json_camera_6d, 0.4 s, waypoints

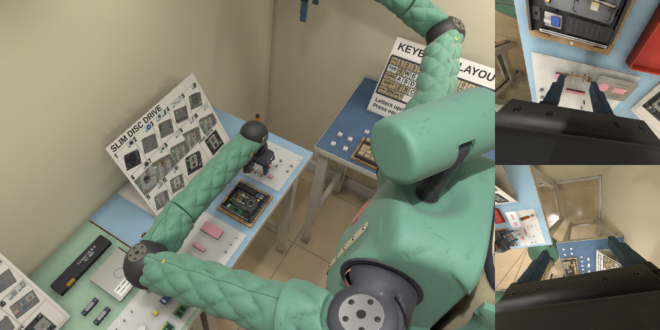R 211 -530 1395, 0 63 78, 44 -70 57, 110. L 40 10 1443, 9 50 86, -84 -42 34, 47. Camera 1978, 0 -63 -78
{"right": {"position": [0.211, -0.530, 1.395], "rotation": [-0.899, -0.343, 0.272, 0.438, -0.699, 0.566], "gripper": 0.110}, "left": {"position": [0.040, 0.010, 1.443], "rotation": [-0.532, 0.754, -0.385, -0.842, -0.421, 0.338], "gripper": 0.047}}

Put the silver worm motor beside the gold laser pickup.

{"right": {"position": [0.211, -0.531, 1.395], "rotation": [-0.899, -0.342, 0.272, 0.437, -0.699, 0.566], "gripper": 0.110}, "left": {"position": [0.009, 0.055, 1.410], "rotation": [-0.533, 0.753, -0.387, -0.841, -0.421, 0.340], "gripper": 0.041}}
